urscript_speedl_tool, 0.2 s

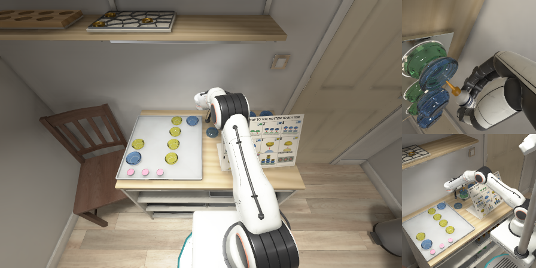R 246 696 801, 98 22 -1, -9 43 90, 28, tips 21 41 177, 33 89 178, 9 90 178, -14 60 82, -31 58 74. Base. Head 0 50. Camera 828, 0 77 64, 100 0 0

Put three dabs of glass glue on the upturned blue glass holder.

speedl(in_tool([-0.011, 0.060, -0.054, 0.00, 0.00, 0.00]), a=5)
rq_move(231)
set_thumb([0.000, 0.000, 0.000])
set_index([0.000, 0.000, 0.000])
set_middle([0.000, 0.000, 0.000])
set_ring([0.000, 0.000, 0.000])
set_little([0.000, 0.000, 0.000])
set_base([0.000, 0.000, 0.00])
set_head([0.00, 0.00])
